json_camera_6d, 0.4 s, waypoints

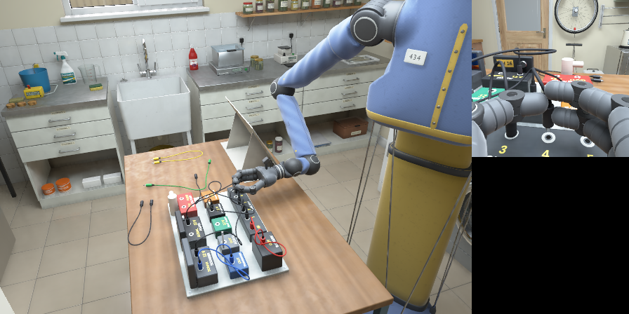R -4 114 1346, -92 27 -29, -38 -40 83, 0, tips 0 -14 159, 15 3 160, -15 12 161. Base. Camera 871, -3 -87 -50
{"arm": {"position": [-0.004, 0.114, 1.346], "rotation": [-0.109, -0.873, -0.475, -0.384, -0.403, 0.831], "gripper": 0.000, "thumb": [0.000, -0.014, 0.159], "index": [0.015, 0.003, 0.160], "middle": [-0.015, 0.012, 0.161]}, "base": [0.000, 0.000, 0.000]}

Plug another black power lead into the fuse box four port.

{"arm": {"position": [-0.005, 0.126, 1.353], "rotation": [-0.096, -0.874, -0.476, -0.385, -0.409, 0.827], "gripper": 0.000, "thumb": [0.000, -0.006, 0.155], "index": [0.015, -0.002, 0.157], "middle": [-0.015, 0.005, 0.157]}, "base": [0.000, 0.000, 0.000]}
